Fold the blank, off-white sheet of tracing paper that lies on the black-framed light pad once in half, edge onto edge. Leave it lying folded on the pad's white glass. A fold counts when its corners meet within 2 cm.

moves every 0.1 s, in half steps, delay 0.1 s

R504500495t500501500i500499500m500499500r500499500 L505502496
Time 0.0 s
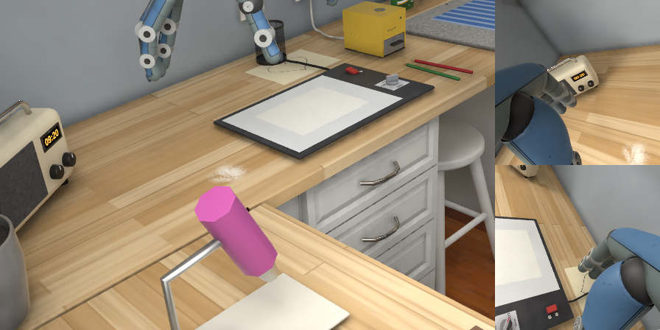C528 R559602629501600495400501510154t526483696i537667698m507668700r478668694e658445616 L476593511498600502599503490154t527517696i537333698m507332700r478331694e572478418

R496500495
R493502488500496500500i500497501
R482504473500494500500t500502501m500497500r500497500
R471506459501490502500t500504501i500497501m500499500r500499500
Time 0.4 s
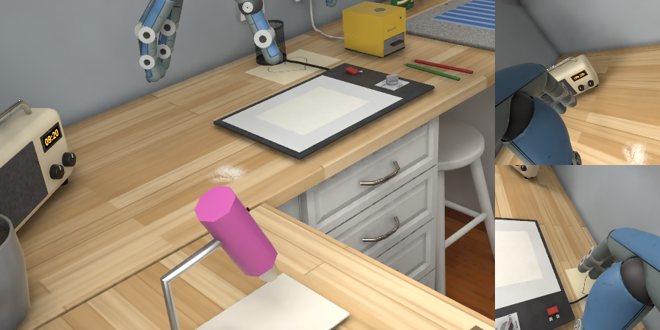C528 R558602628501600495400501508154t526484697i537665699m507667700r478667694e656445616 L475593511498600502599502490154t526517696i537333698m507332700r478331694e571477418

R455510441501484502500t500506501i500495500m500495500r500495500
R442514424501480502500t500505501i500495500m500494500r500494500
R432518411500476500500t500507501i500496500m500489500r500490500
R426522406500474503500t500507500i500494500m500494500r500495500
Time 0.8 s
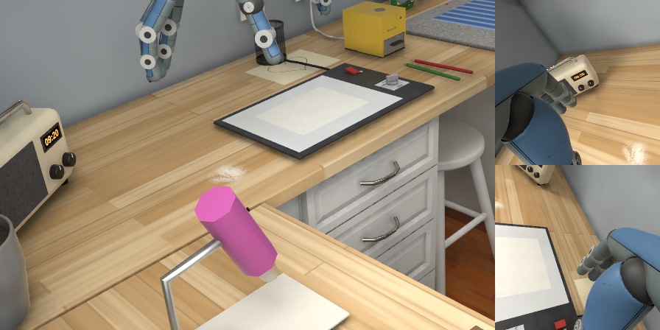C528 R550604620502600496400502501144t527490698i537659700m507661699r478661694e649445614 L476593511498600502599503490154t526517696i537333698m507332700r478331694e572477418

R422526401500470503500t500511500i500490500m500489500r500490500
R422532398498468504500t500503500i500497500m500499500r500495500
R424536400498466504500t500512501i500493501m500495500r500492500
R427542405496466505500t500506500i500495500m500494500r500495500
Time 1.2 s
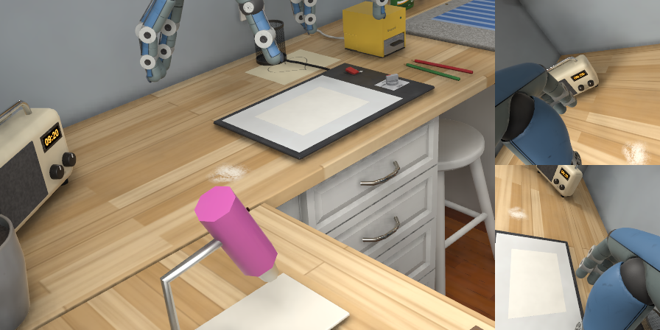C528 R538608605503600497401503485127t527499698i537652700m507652700r478652694e637449613 L476593511498600502599503490154t527517696i537333698m507332700r478331694e572477418

R432546411498464507500t500510500i500489500m500488500r500488500
R440552418496464508500t500508499i500491499m500488500r500488500
R449556426496464508500t500509500i500490500m500488500r500488500
R456560436495464506500t500509500i500489500m500488500r500489500
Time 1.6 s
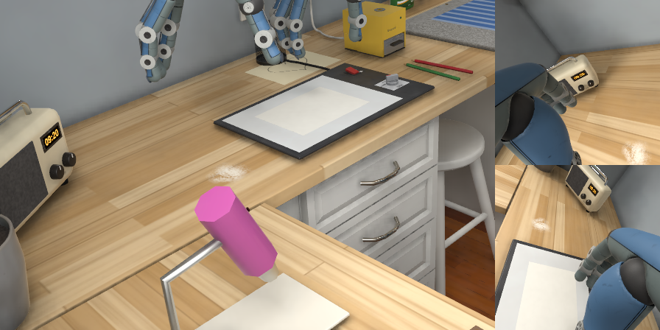C528 R526616592504600497406503466103t527511698i537640700m507640700r478639694e625458618 L476593511498600502599503490154t527517696i537333698m507332700r478331694e572477418

R464560447496466505500t500510500i500488500m500488500r500488500
R471560459496468505500t500509500i500489500m500489500r500495500
R479556473498472507500t500509500i500489500m500489500r500495500
R487554480496474508500t500509500i500494500m500494500r500495500
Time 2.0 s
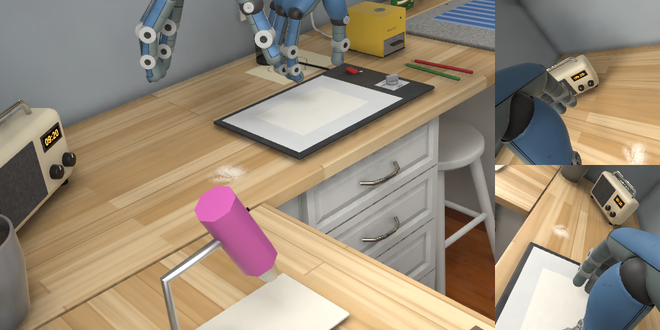C528 R519625584505600498414503449078t527522698i537626700m507626700r478628694e617474632 L476593511497600502599503490154t527517696i537333698m507332700r478331694e572477418

R493550488496478508500t499509500i500495500m500495500r500490500
R498544491496480505500t500500499m500499500r500493500
R502536496496484505500t500507499i500492499m500495499r500494500
R503526498t500502500i500496500m500496500
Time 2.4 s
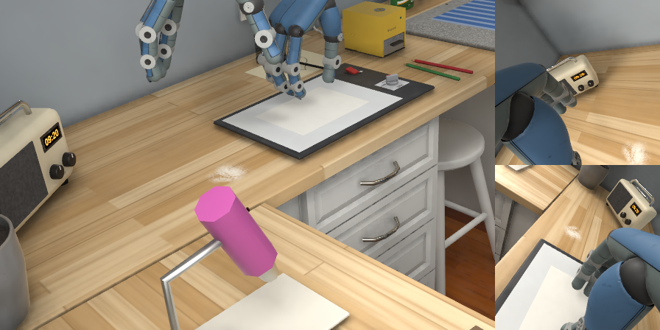C528 R517633582503600497422501437064t527529698i537619700m507619699r478619694e616495647 L476593511498600502599503490154t526517696i537333698m507332700r478331694e572477418

R505516496498494504500
Rt500503500i500498500m500499500
Rt501515497i500491498m500496499
R504502495t500504500i500497500m500499500
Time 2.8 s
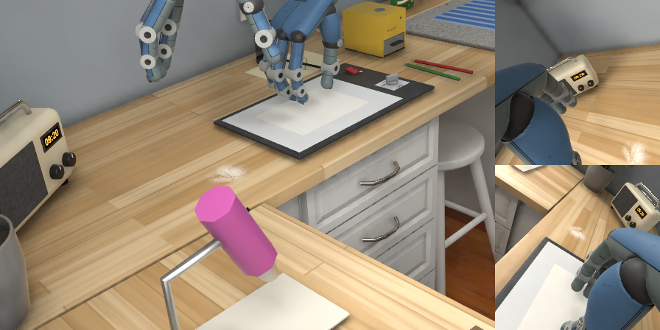C528 R517635582502600496424499435056t527534698i537615700m507616699r478617694e617499650 L476593511498600502599503490154t527517696i537333698m507332700r478331694e572477418

Rt500497501i500503501m500500501
Rm500502501
hold
hold
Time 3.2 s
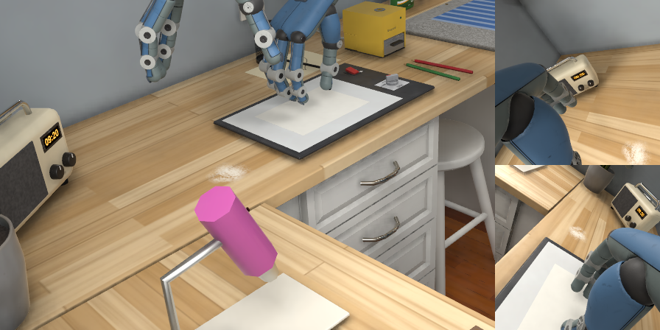C528 R517636582502600496424499435056t527534698i537616700m507616700r478617694e617500650 L476593511498600502599502490154t527517696i537333698m507332700r478331694e572477418

hold
R505500494
hold
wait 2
R505502496
